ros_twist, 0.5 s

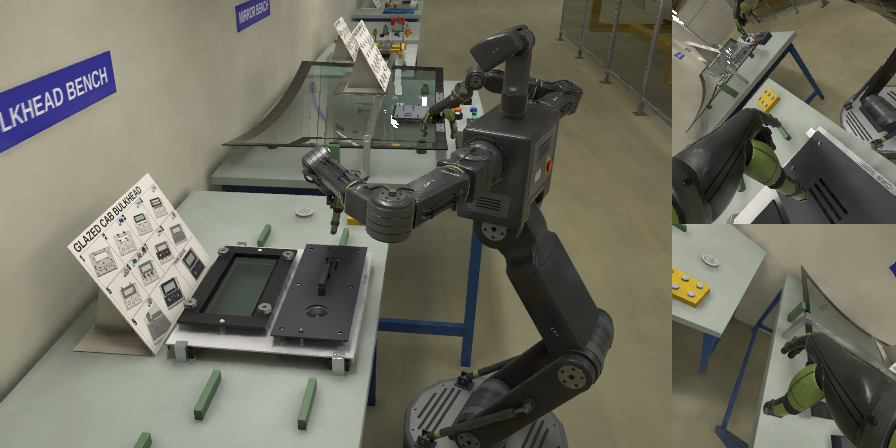R 379 -397 198, 0 0 -100, 98 18 0, 81, tips 15 -1 125, 24 94 126, 7 95 125, -10 40 66, -21 40 59. L 346 287 157, 1 -1 -100, -13 99 -2, 71, tips 15 12 123, 15 -105 124, 6 -44 74, -10 -40 66, -21 -39 59. Base. Camera -417 1529 846, 48 -76 -43, -85 -53 -1

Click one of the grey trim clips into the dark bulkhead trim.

right_twist: {linear: {x: 0.001, y: -0.001, z: -0.001}, angular: {x: 0.00, y: 0.00, z: 0.00}}
right_gripper: {position: 0.081}
right_thumb: {thumb_x: 0.000, thumb_y: 0.000, thumb_z: 0.000}
right_index: {index_x: 0.000, index_y: 0.000, index_z: 0.000}
right_middle: {middle_x: 0.000, middle_y: 0.000, middle_z: 0.000}
right_ring: {ring_x: 0.000, ring_y: 0.000, ring_z: 0.000}
right_little: {little_x: 0.000, little_y: 0.000, little_z: 0.000}
left_twist: {linear: {x: 0.064, y: -0.214, z: 0.002}, angular: {x: -0.02, y: 0.03, z: -0.36}}
left_gripper: {position: 0.072}
left_thumb: {thumb_x: 0.000, thumb_y: 0.000, thumb_z: 0.000}
left_index: {index_x: 0.000, index_y: 0.000, index_z: 0.000}
left_middle: {middle_x: 0.000, middle_y: 0.000, middle_z: 0.000}
left_ring: {ring_x: 0.000, ring_y: 0.000, ring_z: 0.000}
left_little: {little_x: 0.000, little_y: 0.000, little_z: 0.000}
cmd_vel: {linear: {x: 0.000, y: 0.000}, angular: {z: 0.000}}
